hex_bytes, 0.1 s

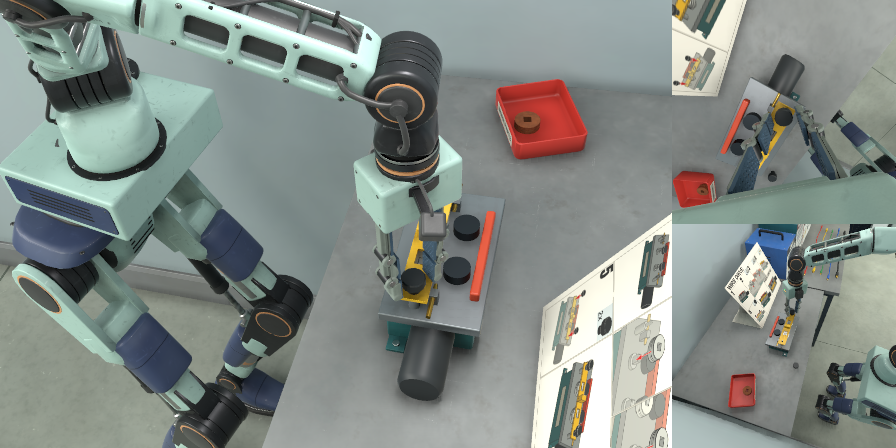R 18 729 570, 0 100 0, -88 0 -48, 40. Camera 862, -7 74 67, 100 10 0

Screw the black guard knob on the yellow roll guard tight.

800800800801801564B54
